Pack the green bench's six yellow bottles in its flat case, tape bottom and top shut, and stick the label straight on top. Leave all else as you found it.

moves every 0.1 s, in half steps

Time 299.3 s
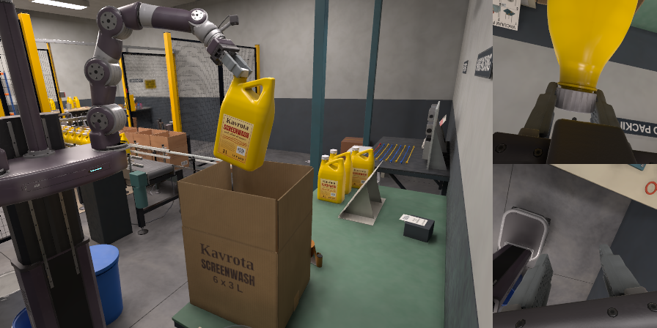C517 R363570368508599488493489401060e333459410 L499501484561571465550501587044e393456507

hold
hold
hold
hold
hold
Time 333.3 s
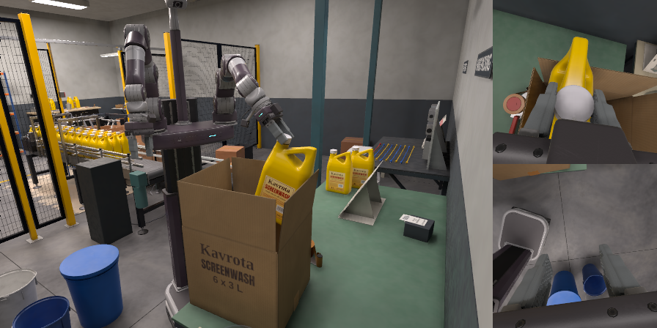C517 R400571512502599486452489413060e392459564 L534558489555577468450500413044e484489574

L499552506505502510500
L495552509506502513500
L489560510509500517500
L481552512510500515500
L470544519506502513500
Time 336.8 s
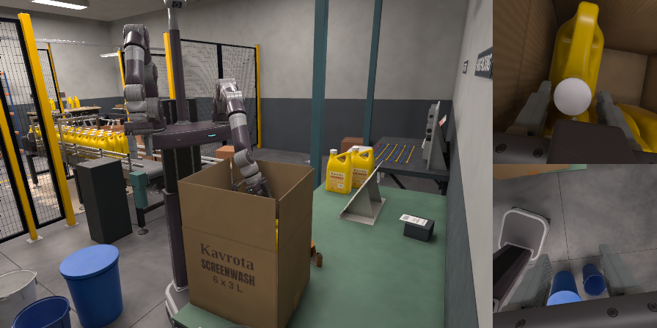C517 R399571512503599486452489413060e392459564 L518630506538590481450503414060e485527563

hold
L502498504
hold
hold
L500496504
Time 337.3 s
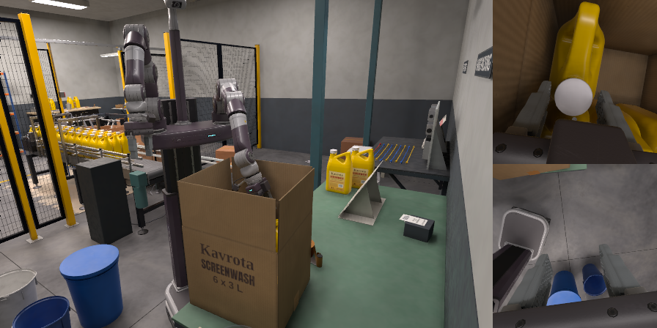C517 R400571512503599486452489413060e392459564 L518631506538590481450503414060e485527563

hold
hold
L496452502496500502500
L490408501493500503500
L482386499
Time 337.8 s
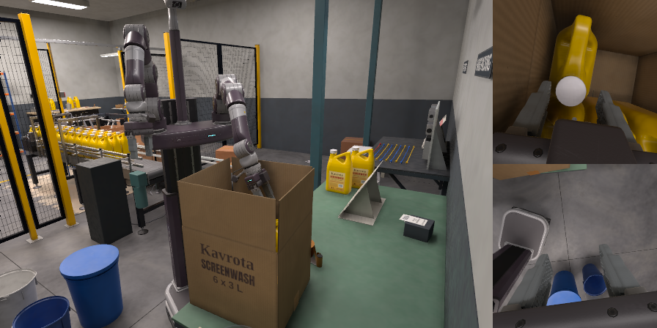C517 R400571512503599486452489413060e392459564 L517619506537590478450500414060e485518565

L474390496
L471390494
L474390494
L480388495
L484388500
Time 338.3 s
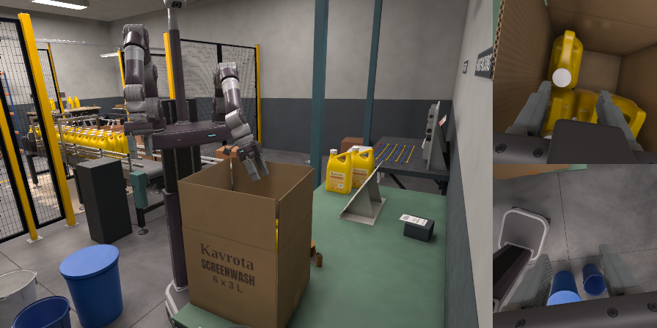C517 R399571512503599486452489413060e392459564 L511590504537590478450500414060e480497571

L485388505
L490390508502500501515
L507402516
L527422521503500502500
L559462530504500505500
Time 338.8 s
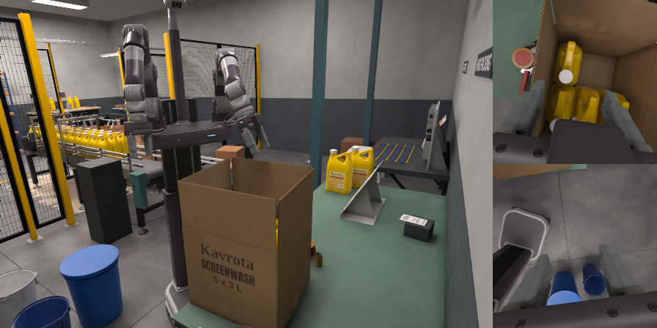C517 R399571512503599486452489413060e392459564 L513566507536591479449500414075e479483579

L586500540504500505500
L600522548505500503500
L600524555505500503500
L593522558505500503500
L591522562503502502500
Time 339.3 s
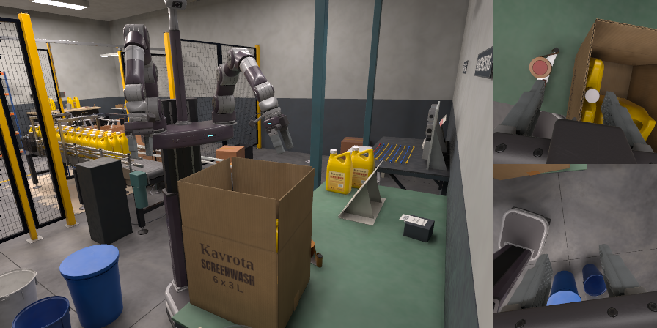C517 R400571512503599486452489413060e392459564 L538572519532593483449502414075e492482584

L588522564503502502500
L587522566502500504500
L584522569502500504500
L581524574
L577524578502502501500
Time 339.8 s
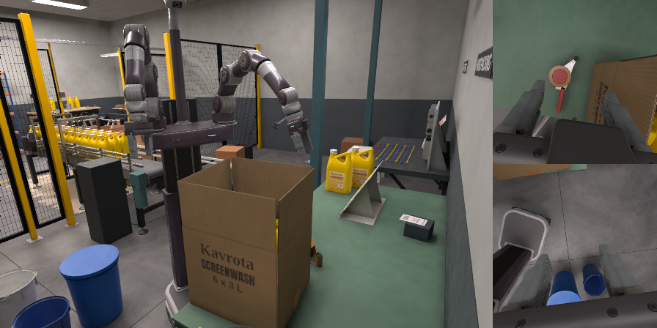C517 R400571512503599486452489413060e392459564 L560579537529594484448501415075e505484590

L573522581
L571522584501500503500
L567522587501500503500
L563522589
L559522592500502500500
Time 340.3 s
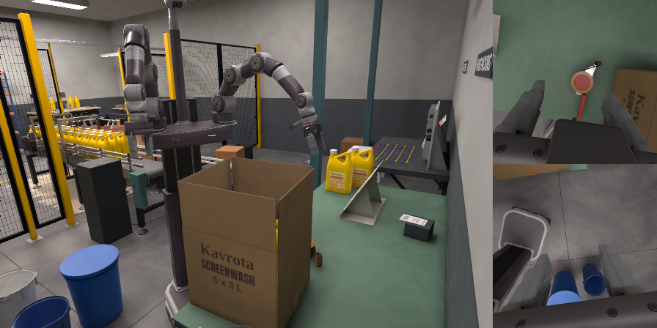C517 R400571512503599486452489413060e392459564 L578585559527595483447500415075e517486599

L554522593
L550522595
L546522598498500499500
L543522600
L537522601498502499500
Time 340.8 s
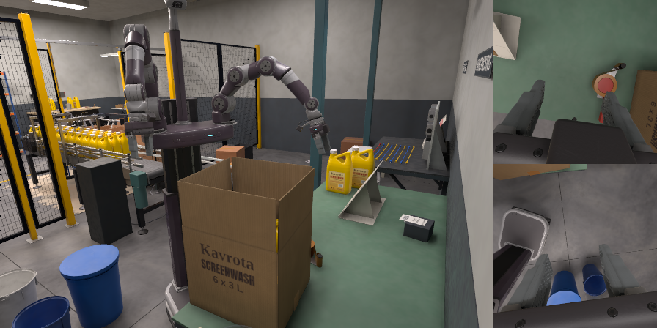C517 R400570512503599486452489413060e392459564 L591591584526595481446498416075e526490612

L533522604
L531522605499502497500
L525522606
L518522606498500496500
L515522607498500496500
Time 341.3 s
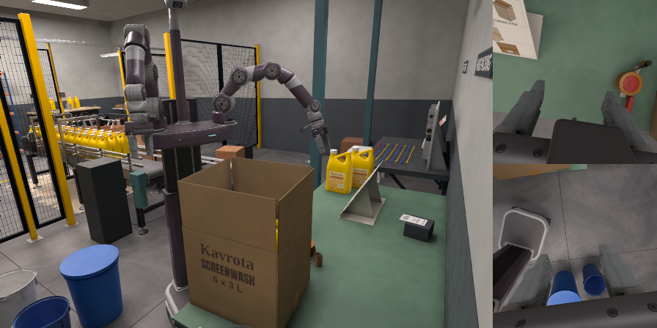C517 R400570512503599486452489413060e392459564 L598598612527594479444497417075e532495627

L510522608498502496500
L505522608499502495500
L501522610
L495522609500500496500
L489522608499500495500
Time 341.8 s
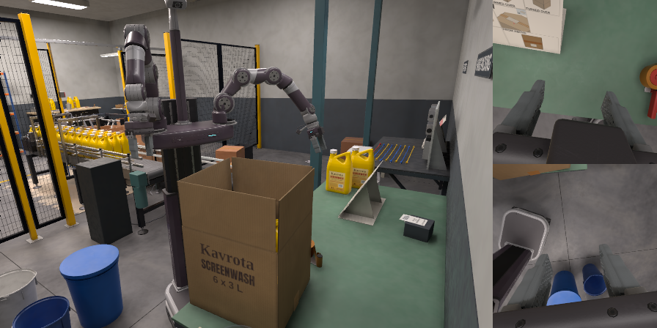C517 R400570512503599486452489413060e392459563 L600604640530592476443498418075e534501644

L486522608500500493500
L485522607500500493500
L483520599500500493500
L488512563
L493504524
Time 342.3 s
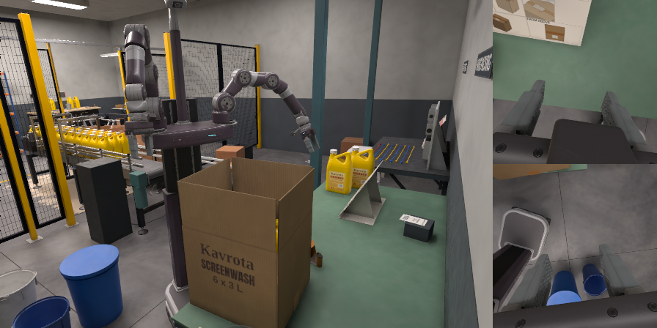C517 R400570513503599486452489413060e392459563 L597609662535590475443499418075e531507659

L497498501
hold
hold
hold
L497496498
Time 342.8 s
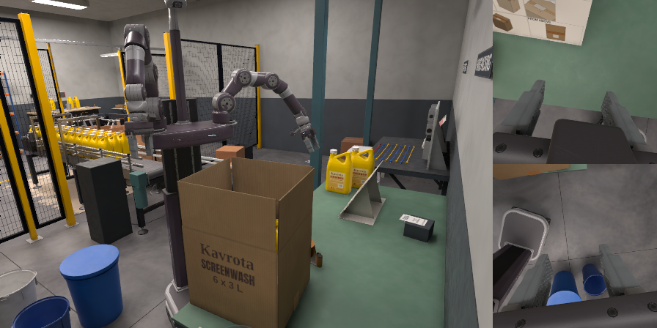C517 R400570512502599486452489413060e392459563 L597609662535591476443500418075e531507659

hold
hold
hold
B499502500
B495508500
B490517500
